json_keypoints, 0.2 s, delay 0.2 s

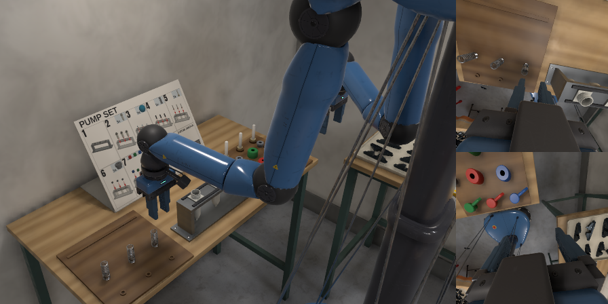R 300 -350 982, 0 0 -100, 0 -100 0, 94. L 445 293 928, 0 -1 -100, 0 -100 1, 30. Base. Camera -261 859 1710, 53 -64 -55, -76 -65 2
{"right": {"points": [300.0, -349.7, 1101.6, 300.0, -292.7, 981.6, 300.0, -406.7, 981.5]}, "left": {"points": [444.9, 293.6, 1047.7, 445.2, 267.9, 927.9, 445.4, 317.4, 927.5]}, "base": [0.0, 0.0, 0.000]}

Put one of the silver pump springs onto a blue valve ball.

{"right": {"points": [300.2, -349.6, 1101.5, 300.1, -292.6, 981.5, 300.1, -406.6, 981.5]}, "left": {"points": [447.2, 313.0, 1000.9, 447.7, 288.1, 880.9, 447.8, 337.6, 880.9]}, "base": [0.0, -0.1, 0.000]}
